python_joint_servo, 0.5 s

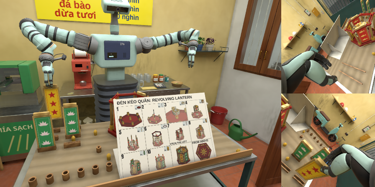R joints 90 118 -106 133 -132 46 -138, 357 -416 271, 5 -1 -100, 100 -8 5, 8, tips 13 26 104, 17 46 105, 3 47 105. L joints 36 103 -29 114 124 -62 13, 409 366 350, 0 0 -100, -87 50 0, 29, tips 12 -19 104, 17 -60 106, 3 -60 105. Torso joints 454. Base. Camera 1237 -321 510, -87 38 -33, 39 92 3
right.servo_j([1.573, 2.056, -1.850, 2.318, -2.301, 0.811, -2.401])
right.gripper.move(0.008)
right.move_thumb(0.013, 0.026, 0.104)
right.move_index(0.017, 0.046, 0.105)
right.move_middle(0.003, 0.047, 0.105)
left.servo_j([0.622, 1.803, -0.505, 1.985, 2.166, -1.075, 0.222])
left.gripper.move(0.029)
left.move_thumb(0.012, -0.019, 0.104)
left.move_index(0.017, -0.060, 0.106)
left.move_middle(0.003, -0.060, 0.105)
torso.move(0.454)
base.move(0.000, 0.000, 0.000)

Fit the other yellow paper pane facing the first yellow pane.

right.servo_j([1.668, 1.958, -1.666, 2.426, -2.278, 1.134, -2.360])
right.gripper.move(0.000)
right.move_thumb(0.014, 0.037, 0.102)
right.move_index(0.017, 0.039, 0.102)
right.move_middle(0.003, 0.043, 0.103)
left.move_thumb(0.012, -0.018, 0.104)
